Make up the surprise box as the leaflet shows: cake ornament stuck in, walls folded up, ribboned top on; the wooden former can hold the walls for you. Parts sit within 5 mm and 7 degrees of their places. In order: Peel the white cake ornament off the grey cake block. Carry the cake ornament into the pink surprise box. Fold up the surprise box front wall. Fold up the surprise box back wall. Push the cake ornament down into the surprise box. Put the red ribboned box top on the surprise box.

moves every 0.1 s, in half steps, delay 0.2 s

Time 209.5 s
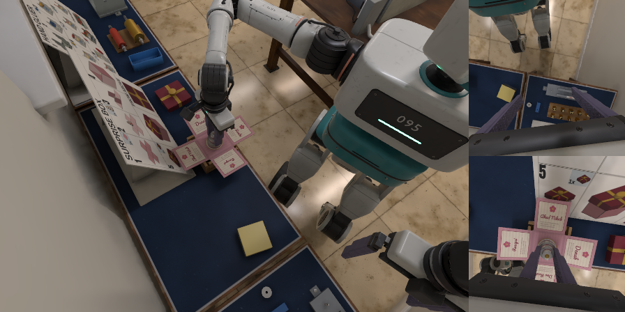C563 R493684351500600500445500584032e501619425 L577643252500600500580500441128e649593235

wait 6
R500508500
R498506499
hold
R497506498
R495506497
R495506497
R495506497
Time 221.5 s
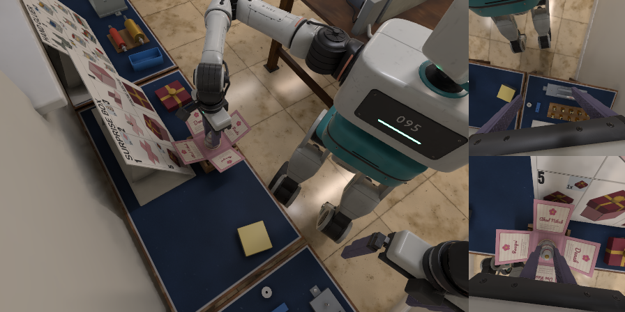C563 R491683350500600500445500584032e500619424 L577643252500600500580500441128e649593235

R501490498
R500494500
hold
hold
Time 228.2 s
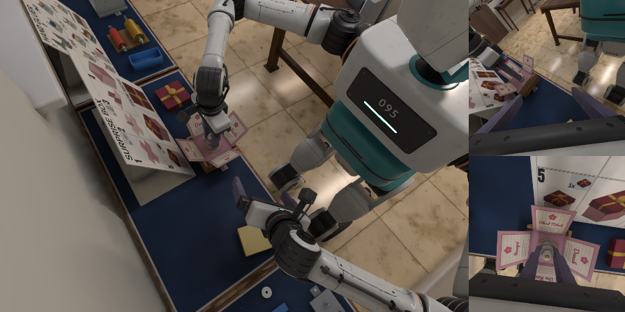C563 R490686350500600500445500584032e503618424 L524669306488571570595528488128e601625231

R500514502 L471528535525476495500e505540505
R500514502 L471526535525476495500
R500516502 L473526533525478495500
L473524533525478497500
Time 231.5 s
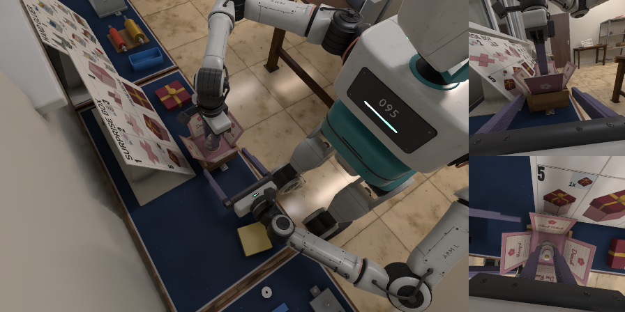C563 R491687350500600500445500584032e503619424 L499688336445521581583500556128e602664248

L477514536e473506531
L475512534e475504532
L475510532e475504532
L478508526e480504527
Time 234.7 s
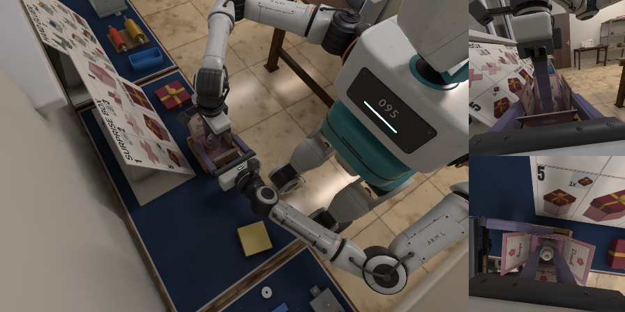C563 R491687350500600500445500584032e503619424 L490680350445521581583500556092e589658255

hold
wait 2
R500518500 L498502500500500500507
R500516500
R500516500498500498500 L498502500498500500500
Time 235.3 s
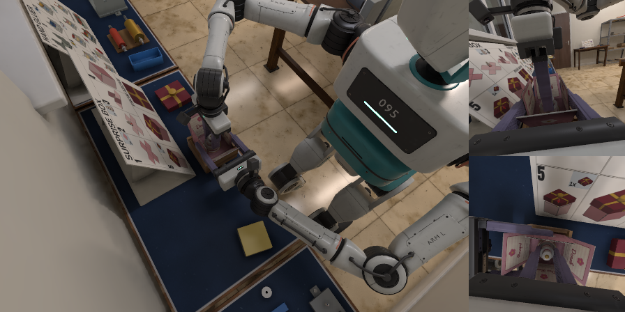C563 R491687350500600500445500584032e503619424 L490680350446521581583500556091e589658255

R500514500
R500514498496500497500 L498502502496498497500
R500514498495500497500 L498502502496498497500
R500512498495500495500 L498502502495500497500
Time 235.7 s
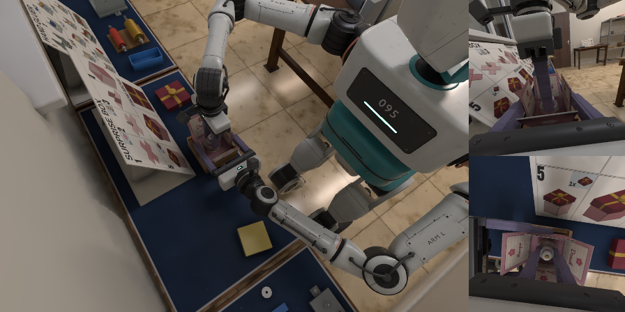C563 R491687350500600500445501584032e503619424 L489680350446522581583500556098e589656254

R500512498495500495500
R500512500495500497500 L498502500495500497500
R500512500495500497500 L498502500495500495500
R500512500495500495500
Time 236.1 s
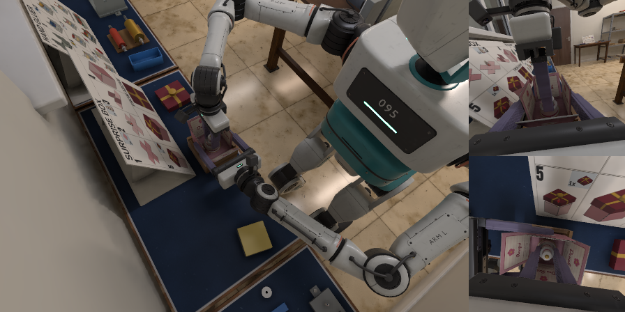C563 R490687350503600496445505584032e503620426 L489681351446526580583500556098e587652253

L500502500496500497500
R502510498496500497500
R502510498 L500500502496500499500
R502512498498500498500
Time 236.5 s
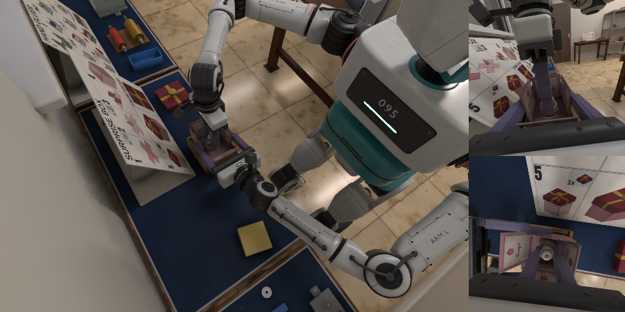C563 R490688350505600493445508583032e504620428 L489681351446530579583500556098e585648253

R500512498
R500512498 L498502500500500498500
R500512498500500500500 L496504499
R500514500
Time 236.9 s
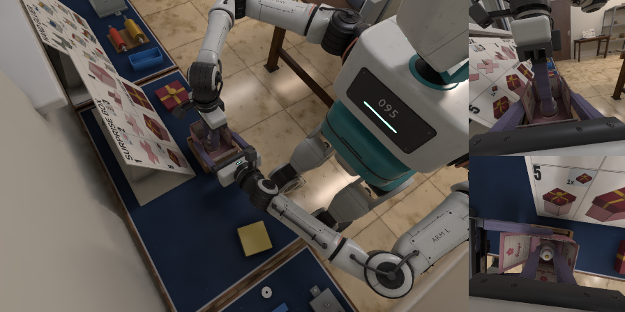C563 R490688350506599492445510583032e504620428 L489681351447531579583501556098e584647253

L498506500
R498512500 L498506500
R500512500 L498506502
L498504502
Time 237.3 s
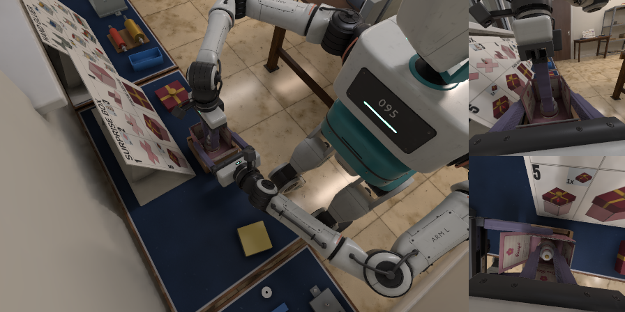C563 R490688350506599491445511583032e505621429 L489681351447531579583500556098e584648253

R500508502 L498504502
hold
hold
hold
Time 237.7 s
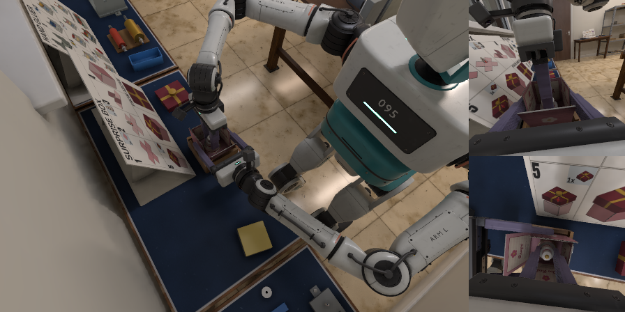C563 R490689350506599491445511583032e505621429 L489682351447531579583500556098e584648254

hold
hold
hold
L502500500
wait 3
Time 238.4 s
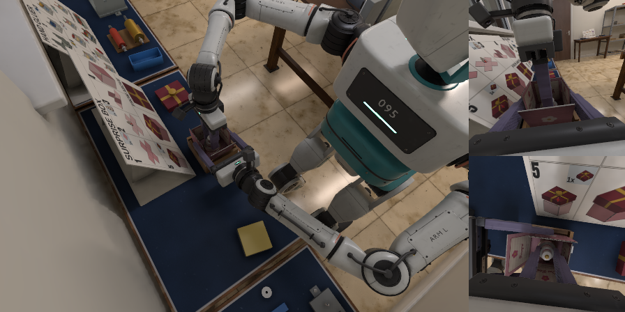C563 R490690350506599491445511583032e505621429 L489682352447531579583500556098e584648254

hold
R500506502 L500502500
R500508502502500500500 L500504498502500500500
R500508500504500501500 L500504498502500502500
R500508500505500503500 L500504498504500503500
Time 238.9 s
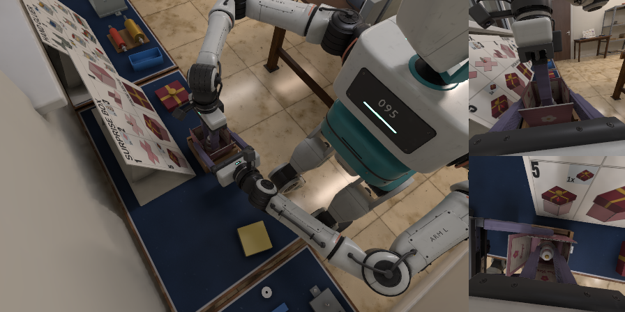C563 R490690350506599491445511583032e505621429 L489682351447531579583500556098e585649254

R502508500 L502506498504500503500
R500508500504500503500 L500504498504500503500
R500510500505500503500 L502504498504500503500
R500510500505500503500 L502502498505500503500
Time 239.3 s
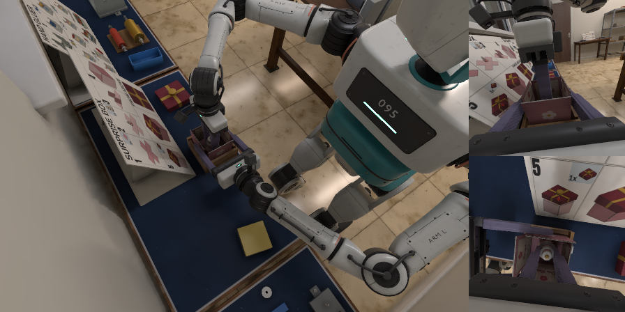C563 R490691350504600494445507583032e504621427 L489683351446528580583500556098e587653254

R500510500505500503500 L502504498505500503506
R502510500 L500502500505500503500
R502508500504500503500 L500502498504500503517
R502508500504500503500 L500502500504500503500
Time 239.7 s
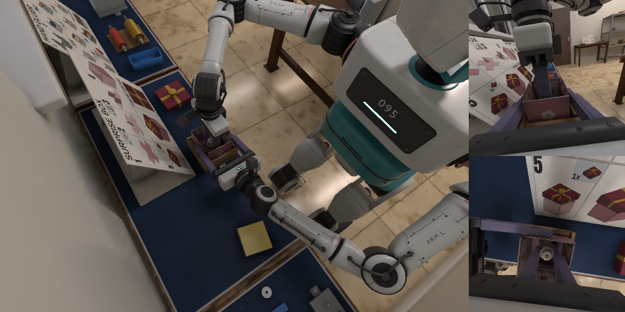C563 R490693350502600498445503583032e503622425 L490684350445523580583500556098e589658255

R502508498504500501500 L500500498504500501521
R502510498 L503500496502500500500
R500508500 L505498493500500500504
R500508500500500500500 L509498485
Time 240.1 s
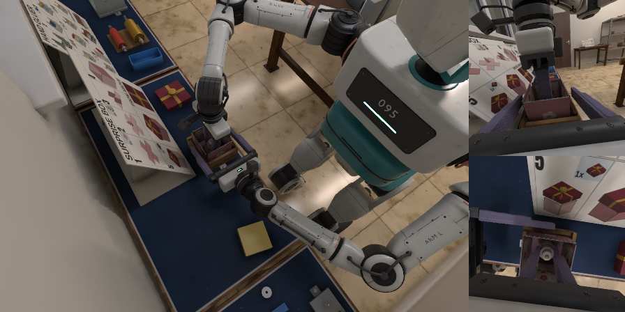C563 R491695350500600500445500583032e503622424 L490684350445521581583500556124e591661256

R500508500 L513500478
R500506500 L516500473
R500506500 L518500469
R500506500 L523498466
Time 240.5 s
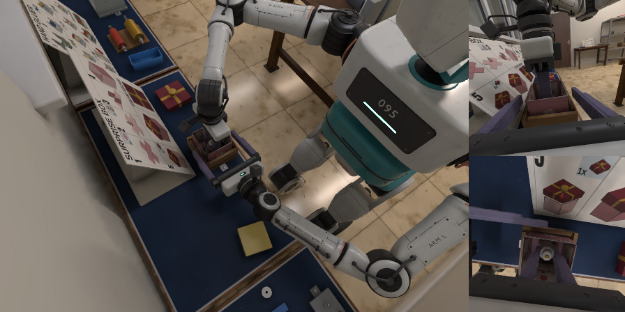C563 R491696350500600500445500583032e503623423 L492684346445521581583500556128e594661252

R500506500 L526498462
L526498462e531498469
R500506500 L526500462e530498471
L526500462e531500476
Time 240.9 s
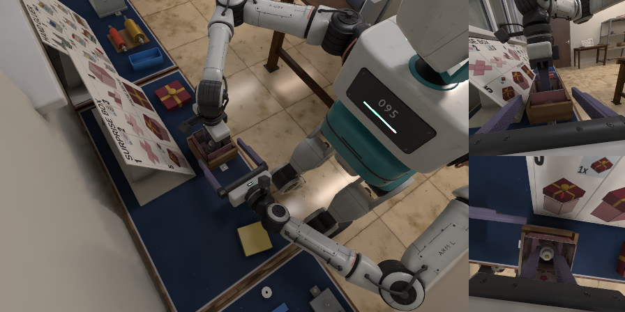C563 R491697350500600500445500583032e503623423 L498683338445521581583500556128e600660246

L523500464e533500478
L521500465e530500482
L518498469e528500483
L518498473e524500484
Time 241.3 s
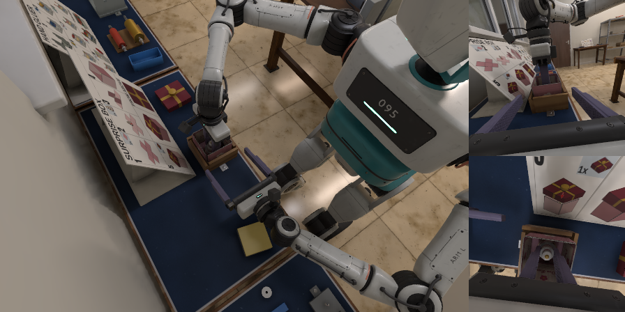C563 R491697350500600500445500583032e503623423 L503683330445521581583500556128e607660241

L515500476e521500488
L509500484e514500493
L506500491e509500496
Le505500497
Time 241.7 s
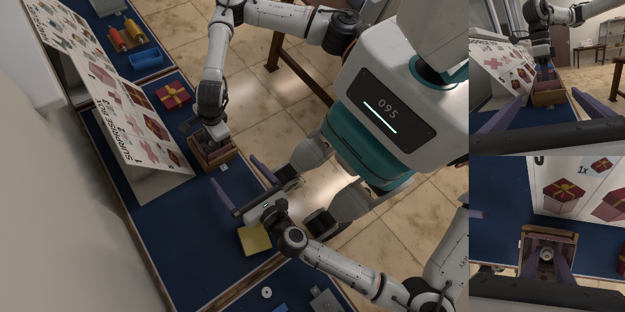C563 R491697350500600500445500583032e503623423 L507683325445521581583500556128e611660238

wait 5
R500504500
R500502500
hold
R500500500
hold
hold
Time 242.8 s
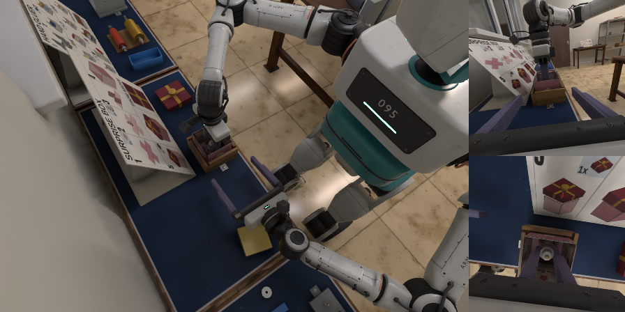C563 R491697350500600500445500583032e503623423 L507683324445521581583500556128e612660238

hold
hold
hold
R500498500
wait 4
R500498500
hold
hold
hold
R500494500
R500488502
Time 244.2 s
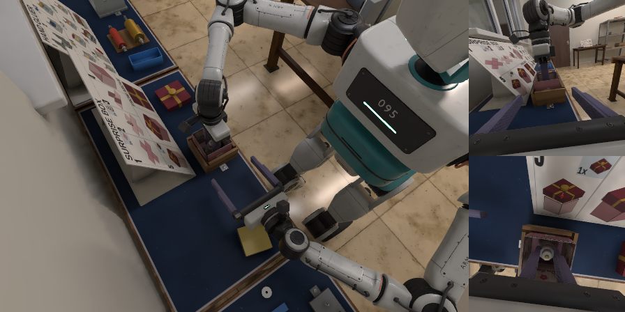C563 R491696350500600500445500583032e503623423 L507683324445521581583500556128e612660238

R500482502
R500480500
R500480498
R500482498
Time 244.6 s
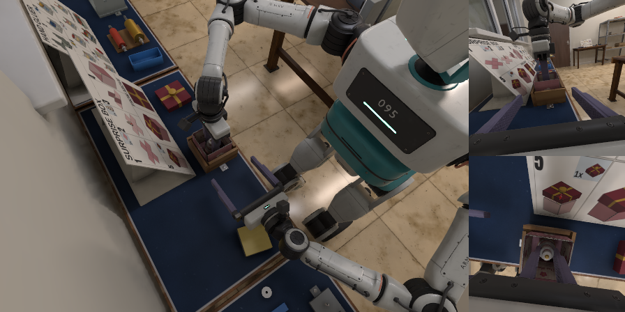C563 R490693350500600500445500583032e503622424 L507683324445521581583500556128e612660238

hold
R500500500
R500508500
R500514500
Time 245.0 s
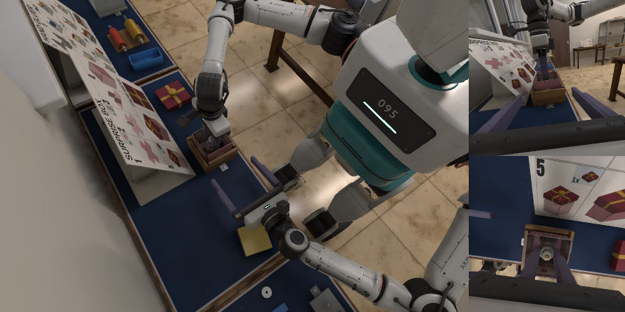C563 R491691350500600500445500583032e503621424 L507683324445521581583500556128e612660238

R500518500
R502518500
R502516500
R500512500
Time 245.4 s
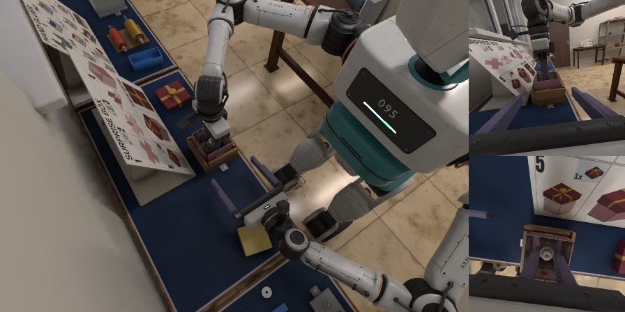C563 R491694350501600500445500583032e503622424 L507683324445521581583500556128e612660238

R500510500
R500508500
R500508500
R500508502e500496500
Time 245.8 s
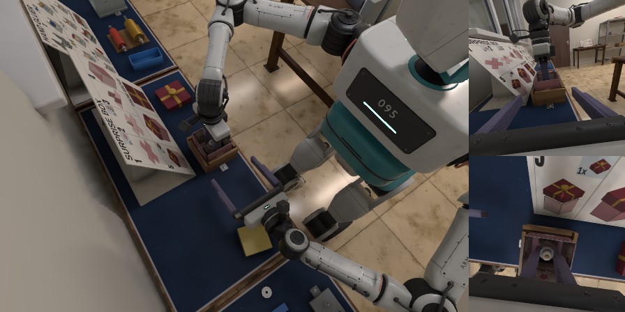C563 R491696350500600500445500583032e503623424 L507683324445521581583500556128e612660238

R500508502
R500510500
R500512500
hold
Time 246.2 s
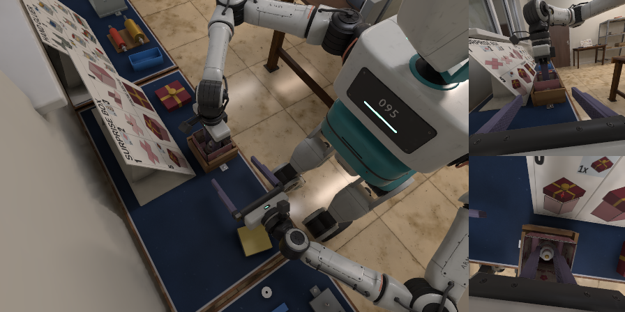C563 R491697350500600500445500583032e503622423 L507683324445521581583500556128e612660238

R500514500
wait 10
R500512500
R500510500
R500508500
R500506500
R500504500
R500502500
R500500500
hold
R498498500
hold
R500498500
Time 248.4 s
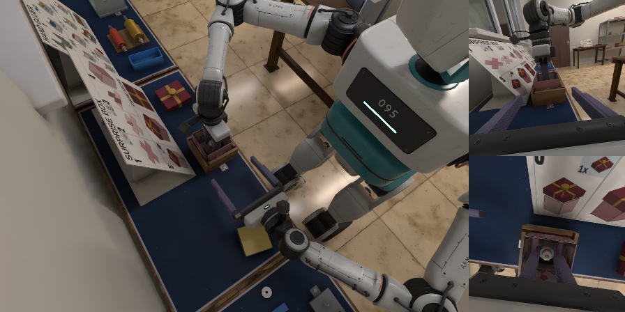C563 R491697350500600500445500583032e503622423 L507683324445521581583500556128e612660238

hold
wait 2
R500494500
R500488500
R500484500
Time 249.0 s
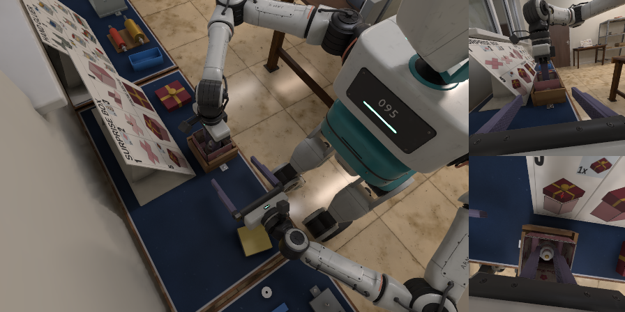C563 R491696350500600500445500583032e503622424 L507683324445521581583500556128e612660238

R500482502
R500480500
R500480498
R500488498
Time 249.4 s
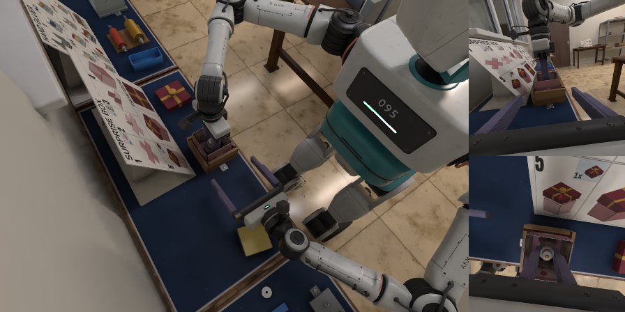C563 R491692350500600500445500583032e503621424 L507683324445521581583500556128e612660238

hold
R500506502
R500512502
R500516502
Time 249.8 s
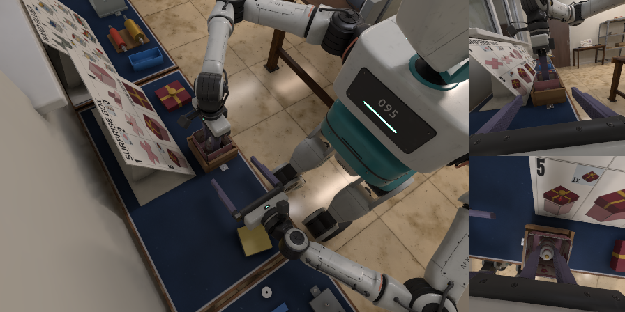C563 R491691350500600500445500583032e503621424 L507683324445521581583500556128e612660238

R500516500
R500514498
R500512498
R500510500
